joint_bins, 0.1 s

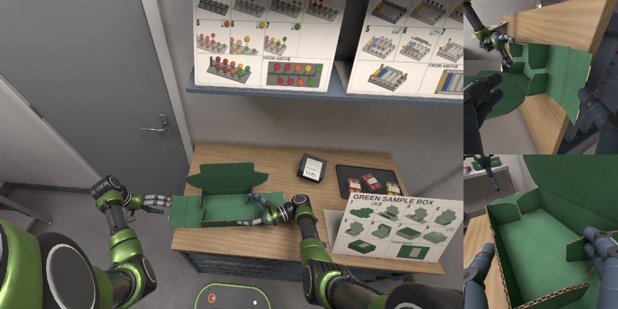R joints 4 9 54 65 -106 -17, 465 -27 951, 31 88 -35, 94 -35 -6, 118, tips 0 -70 147, 12 64 148, -12 67 148. L joints 38 6 83 18 -100 -121, 424 320 996, 8 -87 -49, -4 49 -87, 100, tips 0 59 146, 12 -58 147, -12 -58 147. Torso joints 835. Base. Head 5 53. Camera 101 8 1832, 60 5 -80, 8 -100 0

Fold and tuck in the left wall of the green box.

128 128 128 128 128 128 230 128 128 128 128 128 128 128 128 128 128 128 127 128 128 128 212 128 128 128 128 128 128 128 128 128 128 128 128 128 128 128
